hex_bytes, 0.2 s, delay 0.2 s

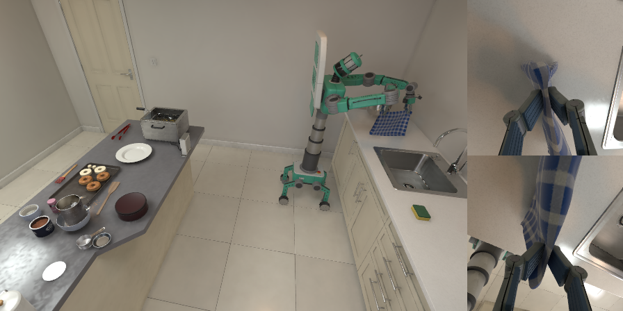R 1290 889 1883, 3 99 -14, 16 -14 -98, 5. L 1520 889 1923, 18 97 -13, 12 -16 -98, 4. Base. Camera 1107, 1 58 81, 100 -1 0

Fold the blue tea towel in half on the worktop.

84E98082773F868692FA882483A7DF76A7F46A7F94800800800
